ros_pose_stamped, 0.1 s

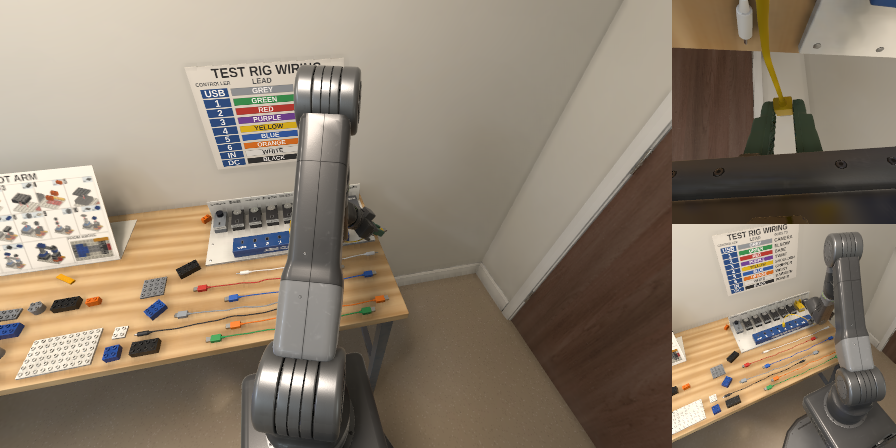R 540 -290 77, 17 -71 -69, 97 22 1, 16. Base. Head -12 44. Camera -87 -19 755, 70 -15 -70, -21 -98 0
pose: {position: {x: 0.5396, y: -0.2897, z: 0.0768}, orientation: {x: 0.573, y: 0.718, z: -0.243, w: 0.311}}
gripper: {position: 0.0161}
base: {forward: 0.0000, left: 0.0000, turn_left: 0.000}
head: {pan: -0.209, tilt: 0.769}

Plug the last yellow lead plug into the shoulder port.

pose: {position: {x: 0.5531, y: -0.2603, z: 0.1180}, orientation: {x: 0.593, y: 0.729, z: -0.203, w: 0.274}}
gripper: {position: 0.0000}
head: {pan: -0.207, tilt: 0.767}
